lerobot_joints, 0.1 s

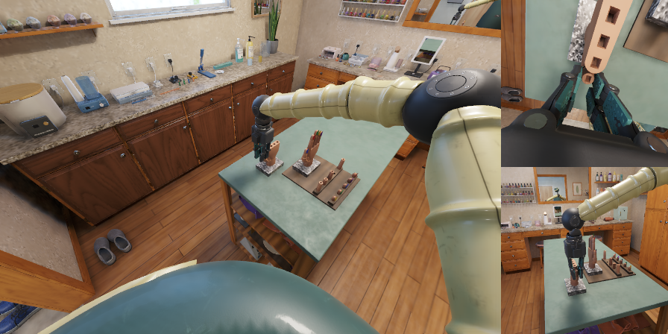R joints 111 -19 63 74 -59 -66 -93, 624 413 125, 0 -1 -100, -11 -99 1, 19. Torso joints 655. Base. Camera 112 52 685, 54 45 -72, 64 -77 0
{"j1.pos": 111.1, "j2.pos": -19.4, "j3.pos": 62.7, "j4.pos": 73.7, "j5.pos": -58.6, "j6.pos": -65.8, "j7.pos": -92.7, "grip.pos": 17, "t1.pos": 654.6, "forward.pos": 0.0, "left.pos": 0.0, "turn_left.pos": 0.0}

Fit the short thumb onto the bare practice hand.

{"j1.pos": 111.9, "j2.pos": -19.3, "j3.pos": 63.2, "j4.pos": 73.7, "j5.pos": -58.0, "j6.pos": -66.5, "j7.pos": -92.9, "grip.pos": 8, "t1.pos": 654.6, "forward.pos": 0.1, "left.pos": 0.0, "turn_left.pos": 0.0}
